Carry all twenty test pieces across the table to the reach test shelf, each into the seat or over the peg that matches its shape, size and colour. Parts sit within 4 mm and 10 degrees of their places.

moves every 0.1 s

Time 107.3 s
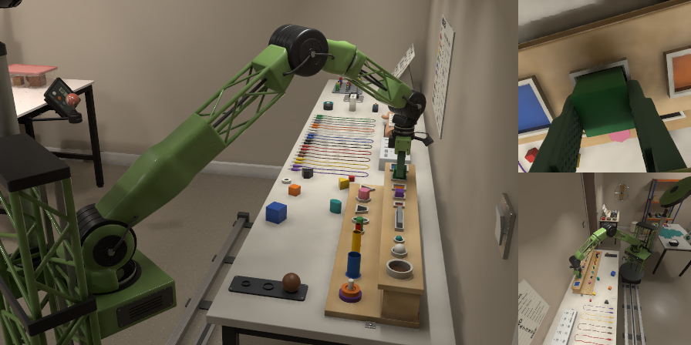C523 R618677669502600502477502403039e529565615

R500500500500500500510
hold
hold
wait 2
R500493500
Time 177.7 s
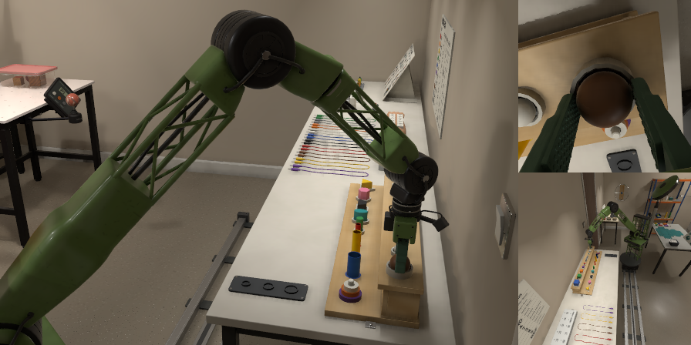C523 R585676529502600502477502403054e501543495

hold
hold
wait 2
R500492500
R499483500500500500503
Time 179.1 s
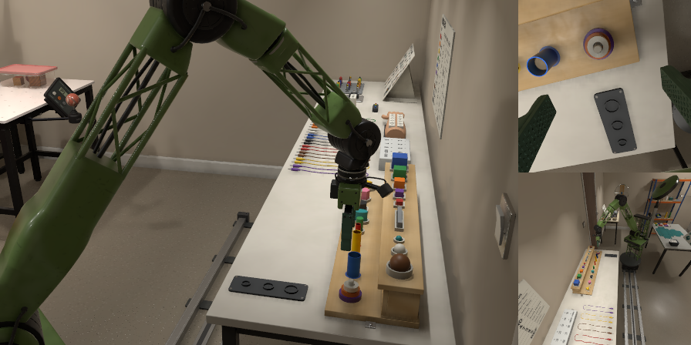C523 R552659537502600502477502403104e475523496

R449495511
R449495512
R448496512
R449496512
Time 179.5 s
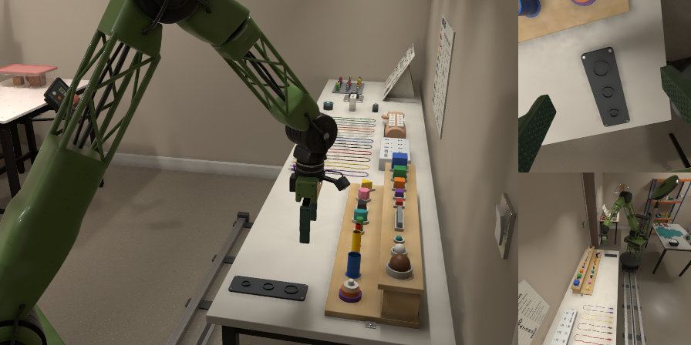C523 R529657542502600502477502403104e461515497

R455496511
R462497509
R473498506
R483498503
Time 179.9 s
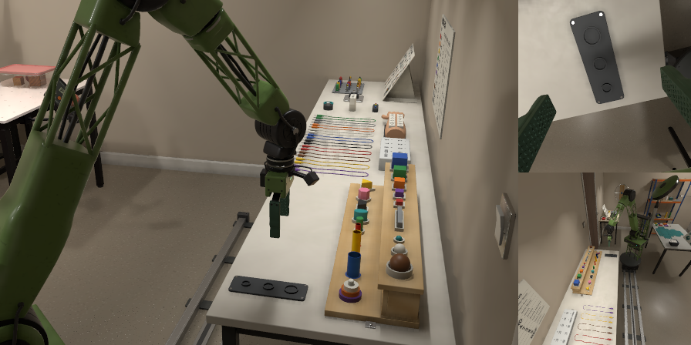C523 R514656545502600502477502403104e450511498

R493499501
hold
hold
hold
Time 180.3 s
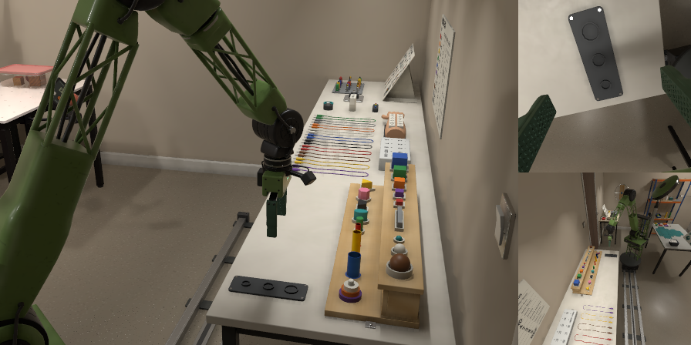C523 R513656545502600502477502403104e449510498

hold
hold
hold
hold
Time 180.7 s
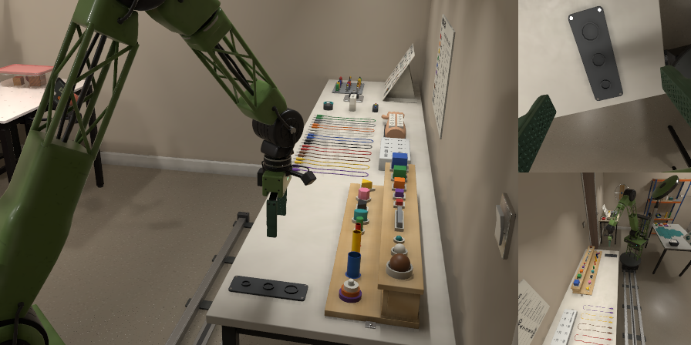C523 R513656545502600502477502403104e449510498

hold
hold
hold
hold
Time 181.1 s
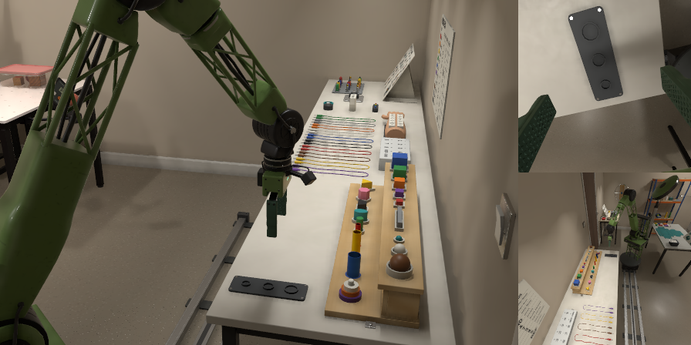C523 R513656545502600502477502403104e449510498

done
